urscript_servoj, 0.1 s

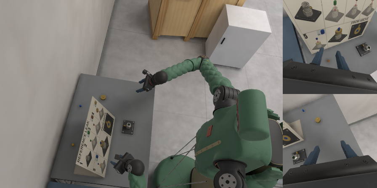R joints 6 61 -9 141 -140 88 51, 584 -376 1036, 58 -4 -81, -8 -100 0, 70. L joints 54 58 -66 137 -136 70 47, 634 155 1033, 55 -31 -77, -49 -87 0, 40. Torso joints 758. Camera 603 524 2388, -3 -53 -85, -98 -16 13
servoj([0.0983, 1.0652, -0.1576, 2.4651, -2.4414, 1.5417, 0.8884]) # right
rq_move(93) # right
servoj([0.9487, 1.0169, -1.1464, 2.3828, -2.3676, 1.2160, 0.8224]) # left
rq_move(161) # left
set_torso([0.758])

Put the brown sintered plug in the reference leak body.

servoj([0.0993, 1.0650, -0.1588, 2.4666, -2.4423, 1.5436, 0.8885]) # right
servoj([0.8992, 0.9699, -1.1932, 2.3667, -2.4224, 1.3099, 0.9060]) # left
rq_move(168) # left
